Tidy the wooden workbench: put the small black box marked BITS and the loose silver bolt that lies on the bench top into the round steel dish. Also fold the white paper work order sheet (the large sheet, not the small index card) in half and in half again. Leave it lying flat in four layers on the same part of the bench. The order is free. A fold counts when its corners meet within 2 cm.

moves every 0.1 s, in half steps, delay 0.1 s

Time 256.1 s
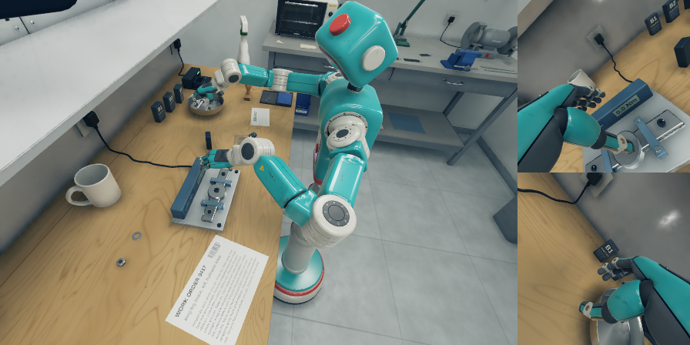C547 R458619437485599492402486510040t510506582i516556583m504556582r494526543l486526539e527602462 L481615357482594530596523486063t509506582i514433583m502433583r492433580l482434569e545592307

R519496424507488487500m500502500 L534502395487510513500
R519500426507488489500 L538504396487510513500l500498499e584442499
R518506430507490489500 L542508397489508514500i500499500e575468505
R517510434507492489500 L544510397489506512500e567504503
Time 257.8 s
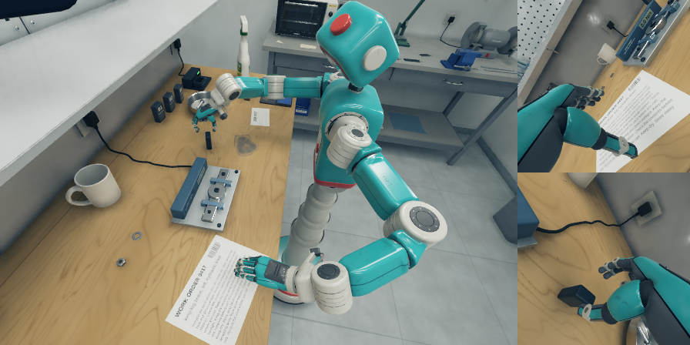C547 R464621409500600500400500496043t510504582i516558583m504558582r494526543l486526539e521600446 L506625296464592515585540466064t510508581i514430582m502430583r491430580l482431568e580596308

L498498500
L498498502
hold
hold
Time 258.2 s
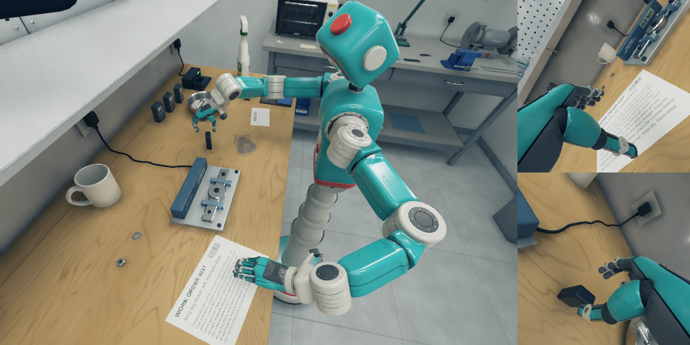C547 R464621409500600500400500496043t510504582i516558583m504558582r494526543l486526539e521600446 L505625296464592515585540466064t510508581i514430582m502430583r491430580l482431568e579596308

hold
R505512505500488500500
R506528510500476500500
R506536510500480502500
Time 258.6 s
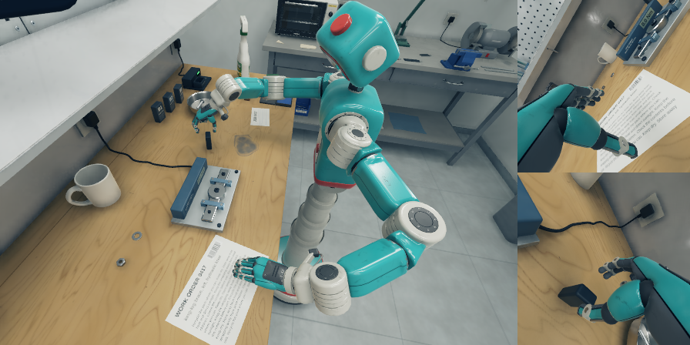C547 R464624410500600500401500488043t510504582i516558583m504558582r494526543l486526539e521602447 L505625296464592515585540466064t510508581i514430582m502430583r491430580l482431568e579596308

R506536508500490502500
R505532503
R504526501
R504514501
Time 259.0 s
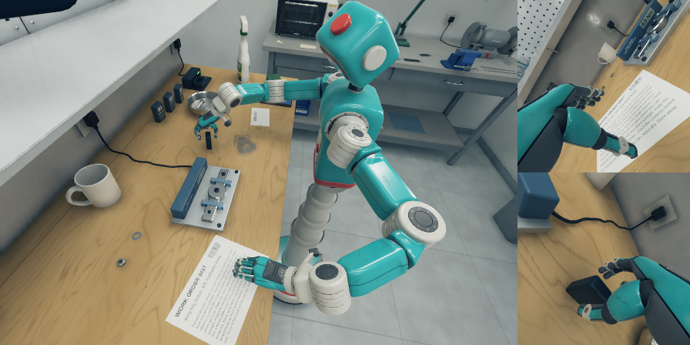C547 R464631411500600500401500483043t510504582i516558583m504558582r494526543l486526539e523606449 L506625296464592515585540466064t510508581i514430582m502430583r491430580l482431568e579596308

hold
R503500503
Rt500504500i500495500m500495500
hold
Ri500495500m500495500
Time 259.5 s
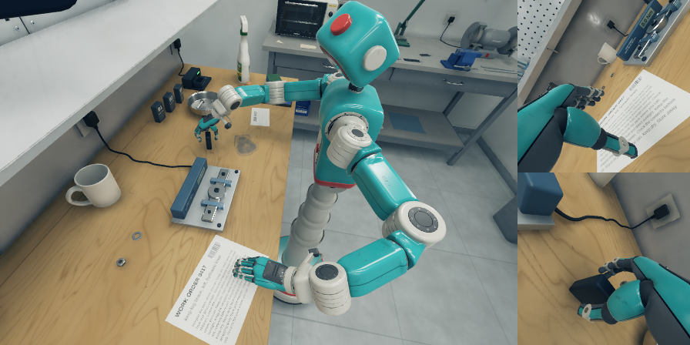C547 R464632411500600500401500483040t510506582i516555583m504556583r494526543l486526539e523607449 L505625296464592515585540466064t510508581i514430582m502430583r491430580l482431568e579596308

Rt500504500i500495500m500495500
Rt500504500i500495500m500495500
Rt500504500i500495500m500495500
Rt500504500i500495500m500495500
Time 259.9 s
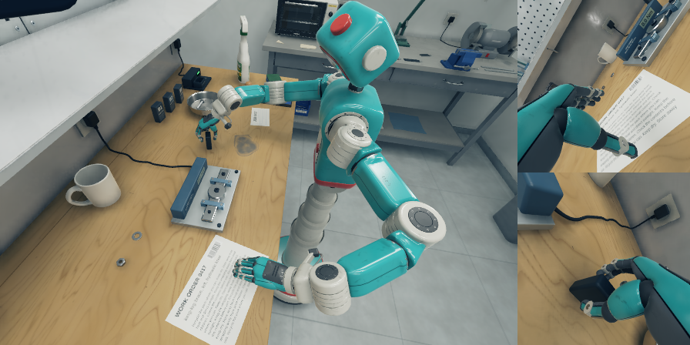C547 R464632411500600500401500483029t510510582i516549583m504549583r494526543l486526539e523607449 L505625296464592515585540466064t510508581i514430582m502430583r491430580l482431568e579596308

Rt500505500i500495500m500495500
Rt500505500i500495500m500495500
Rt500505500i500494500m500495500
Rt500506500i500494500m500495500
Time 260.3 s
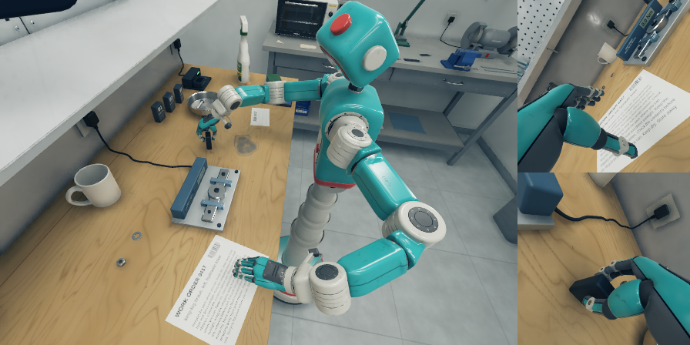C547 R464632411500600500401500483018t510515582i516543583m504544583r494526543l486526539e523607449 L505625296464592515585540466064t510508581i514430582m502430583r491430580l482431568e579596308

Rt500506500i500494500m500495500
Rt500504499i500498499m500499499
Rt501512497i499495498m500496498
Rt502518493i498492496m500493496r500500498l501500498
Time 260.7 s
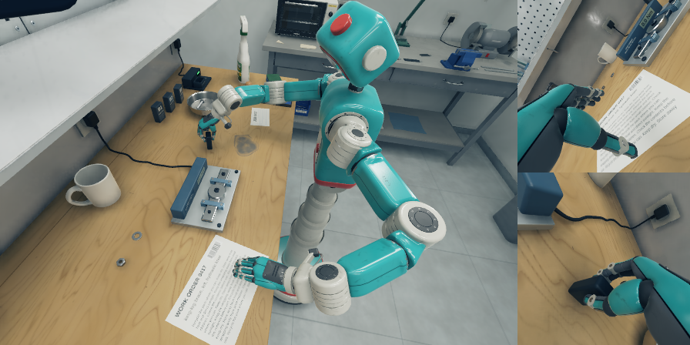C547 R464632411500600500401500483015t510516583i516541583m504542583r494526543l486526539e523606449 L506625296464592515585540466064t510508581i514430582m502430583r491430580l482431568e579596308

Rt502520492i498491496m499492496
R504496501t502520493i498489496m499490496
R504490501t502519493r500500498l500500498
R504482501
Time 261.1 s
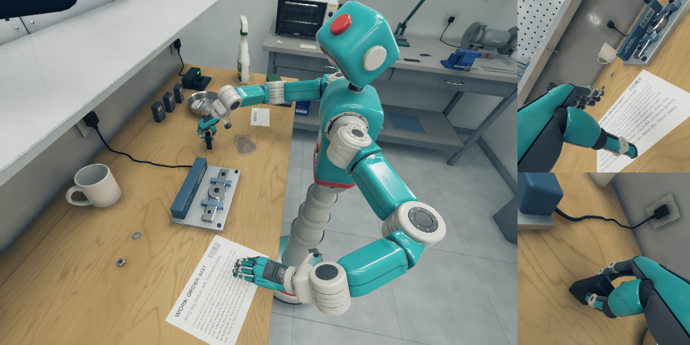C547 R464631411500600500401500483013t510518582i516541583m504541583r494526541l486526537e523606449 L505625296464592515585540466064t510508581i514430582m502430583r491430580l482431568e579596308

R503474503m500491496r500500498
R502466502
R502452500r500500498l500500499
R504438501e491458496
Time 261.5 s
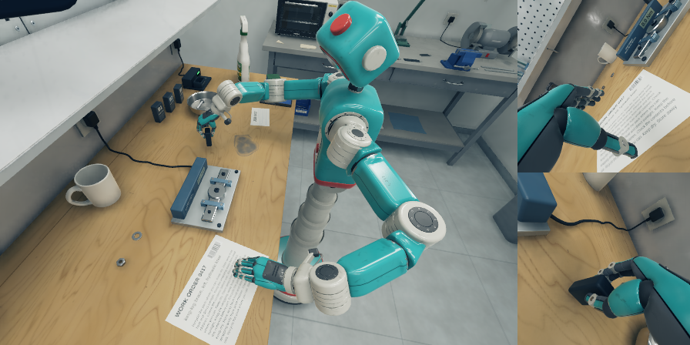C547 R464626411500600500401500483013t510518582i516541583m504541583r494526539l486526536e522603448 L505625296464592515585540466064t510508581i514430582m502430583r491430580l482431568e579596308

R505432503e491454496
R503436503e492460490
R503460503e494478488
R503484503
